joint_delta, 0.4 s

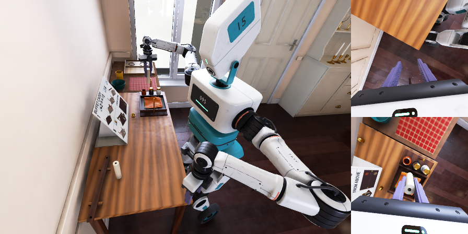R joints 78 121 -69 94 -82 100 66, 172 -656 228, 0 1 -100, -100 0 0, 26. L joints 116 70 -110 130 -80 88 -12, 340 280 178, 0 0 -100, -94 -33 0, 55. Torso joints 330. Base. Camera 601 499 837, -41 -65 -64, -88 47 9

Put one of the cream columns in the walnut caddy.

R450498509332494486354475 L500500500500499500500500 B500500500
